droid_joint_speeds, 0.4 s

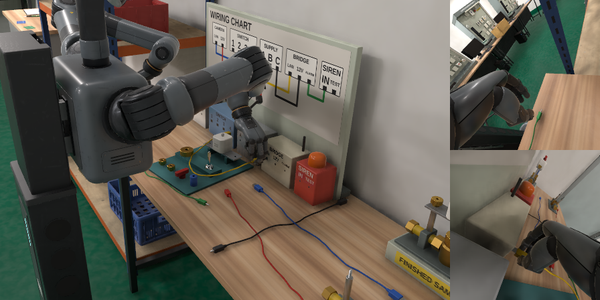R joints 103 16 -112 65 -79 96 -23, 526 -12 65, 5 -4 -100, -8 -100 3, 10, tips 17 33 123, 25 59 125, 6 60 124, -14 43 57. L joints 115 109 -121 133 -82 111 0, 274 337 179, 0 0 -100, 77 -64 0, 25, tips 17 -26 123, 25 -68 125, 6 -67 124, -13 -40 67. Torso joints 592. Base. Camera -251 -1065 747, 47 76 -45, 85 -52 2

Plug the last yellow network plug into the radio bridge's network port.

[-0.02, -0.03, -0.01, -0.11, -0.01, 0.01, -0.08, 1.00, 0.000, 0.000, 0.000, 0.000, 0.000, 0.000, 0.000, 0.000, 0.000, 0.000, 0.000, 0.000, 0.00, 0.00, 0.00, 0.00, 0.00, 0.00, 0.00, 0.73, 0.000, 0.000, 0.000, 0.000, 0.000, 0.000, 0.000, 0.000, 0.000, 0.000, 0.000, 0.000, 0.000, 0.000, 0.000, 0.000]
